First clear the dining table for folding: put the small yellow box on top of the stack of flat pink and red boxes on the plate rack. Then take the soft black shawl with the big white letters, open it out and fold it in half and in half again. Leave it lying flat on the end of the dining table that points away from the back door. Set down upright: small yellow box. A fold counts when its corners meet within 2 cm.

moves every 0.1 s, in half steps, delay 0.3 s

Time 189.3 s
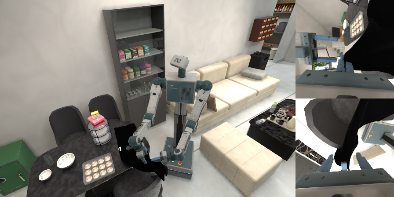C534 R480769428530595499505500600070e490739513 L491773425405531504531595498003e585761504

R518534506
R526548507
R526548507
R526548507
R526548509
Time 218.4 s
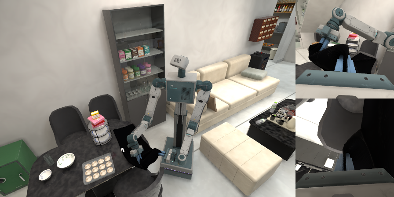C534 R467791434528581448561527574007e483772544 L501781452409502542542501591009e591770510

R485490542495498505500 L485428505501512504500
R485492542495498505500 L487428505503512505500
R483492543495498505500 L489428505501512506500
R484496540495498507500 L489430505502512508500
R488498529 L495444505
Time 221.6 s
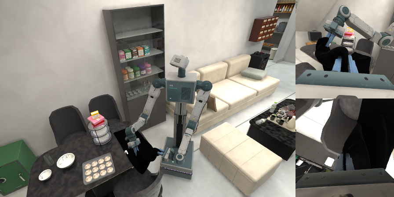C534 R460789451524579444558535574006e474778562 L500786459412504548548501588015e590770512

hold
hold
hold
L504496501
hold
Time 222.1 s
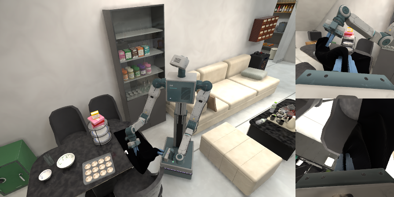C534 R460789451524579444558535574006e474778562 L500786459413504548548501587015e590770512

L504496501500500500517
hold
hold
hold
L508496500
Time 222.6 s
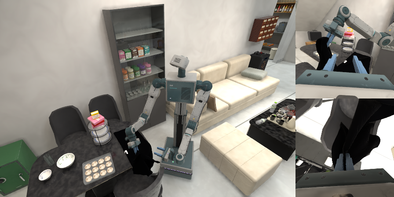C534 R460789451524579444558535574007e474778562 L500786459413504548548500587050e590770512

L532496487
L559494471
L579492458
R508496498 L582488453500498500500
R524492487505490503500 L569476452499492496500
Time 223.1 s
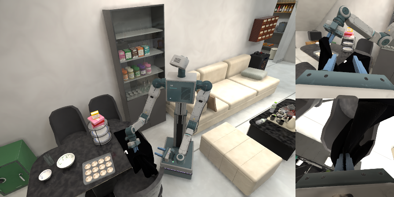C534 R460789451524579444558535574006e474778562 L502786458413504548548500588050e590771512

R541486474511482504500 L551464452496484493500
R556482465515474505500 L532448450495474487500
R564482463517472504500 L519438449494468483500
R566482463515472505500 L513430448493464479500
R564480463515472505500 L507428449491464479500
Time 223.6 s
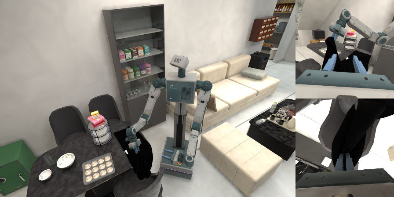C534 R463788449526581447554534577006e476777557 L516783448411506544545500590050e600772508

R562480464517472504500 L496440452492470483500
R559480462518472506500 L478454456495478489500
R559482462518472506500 L458474460497486495500
R558484465515474505500 L450486466
R540486477511480504500 L461496480500498500500
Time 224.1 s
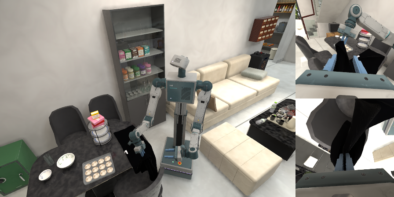C534 R476785440532587464535525590006e486770540 L518769437405522521521500598050e602774509

L480496492
R506492501
hold
hold
hold
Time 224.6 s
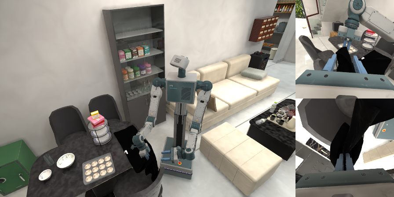C534 R486783433534592479518516597006e493761528 L510766429404524515516500599050e596768505

hold
hold
hold
hold
hold
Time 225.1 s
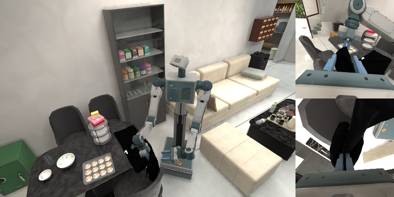C534 R486782433534592479518516597006e493761527 L510766430404524515515500599050e596768505

hold
hold
R502498502
hold
hold
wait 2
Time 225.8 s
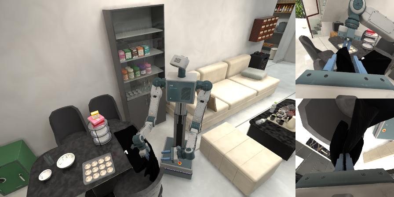C534 R486782434534592479518516597006e493761527 L510766430404524515515500599050e596768505

hold
hold
hold
hold
hold
hold
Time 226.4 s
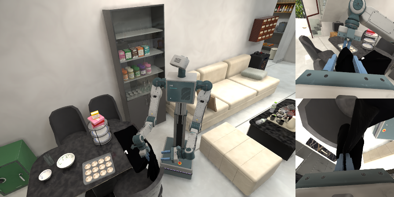C534 R486782433534592479518516597006e493761527 L510766430404524515515500599050e596768505

hold
hold
hold
hold
hold
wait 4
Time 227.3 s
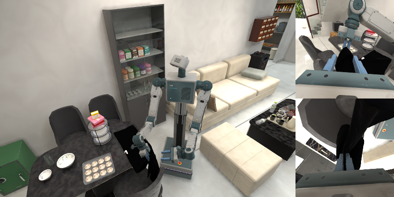C534 R486782433534591479518516597006e493761527 L510766430404524515515500599050e596768505

hold
hold
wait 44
L494508510500498502509
L485518516500498502519
L477528524501496504500
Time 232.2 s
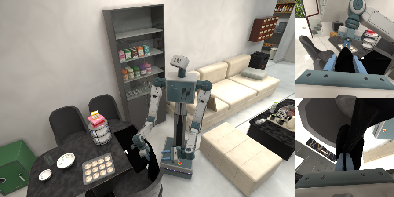C534 R486782433534592479518516597006e493761527 L510766430404524515515500599050e596768505

L475528524499496504529
L475528524
L474524522501496504500
L471520519
L467516516
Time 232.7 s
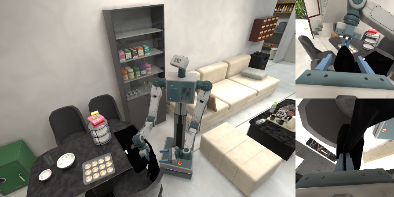C534 R486782433534592479518516597006e493761527 L506771433403522513513501599079e594770509

L464512512
L461508509
L459506509
L461504507
L475502506
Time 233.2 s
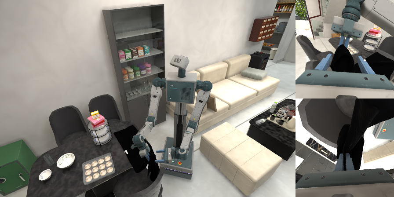C534 R486782433534592479518516597006e493761527 L499776436403521512512500599079e591771512

hold
hold
hold
hold
hold
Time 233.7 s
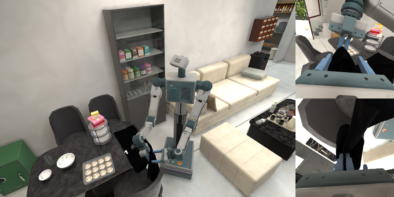C534 R486782433534591479518516597006e493761527 L492777437403521512512500599079e586768512

hold
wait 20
L500498502498500500481
L498500502498500500461
L497502503
L497502503
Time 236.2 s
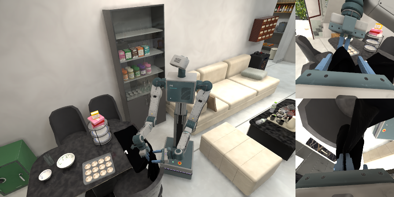C534 R486782433534591479518516597006e493761527 L492777437403521511512500599079e586768512

hold
hold
hold
L503496503500500500490
L503496503500500500490
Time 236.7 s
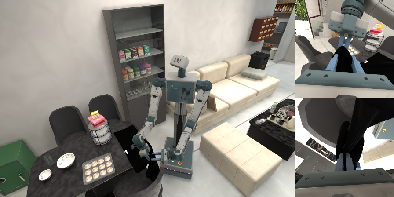C534 R486783434534592479518516597006e493761527 L491778437403521511512501599040e586768512

L501496504500500500490
hold
hold
L503498503500502500495
hold
